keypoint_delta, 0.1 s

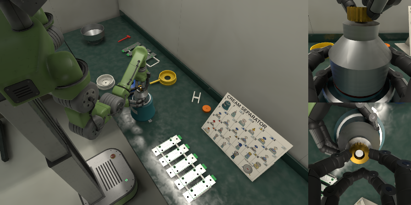R -88 881 855, 0 100 0, 35 0 93, 20, tips 18 -18 145, 18 18 145, -18 5 148, -18 0 143. L -110 961 859, 89 10 44, 44 0 -90, 78, tips 18 47 147, 18 -46 147, -18 -46 147, -18 47 147. Base. Camera 1919, -2 77 64, 100 2 0

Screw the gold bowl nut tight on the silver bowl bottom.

R498501497502499514499500483t500523489i500465480m500460471r500531478 L500501500494499513507499486t500481498i500530495m500531495r500468495 B500500500
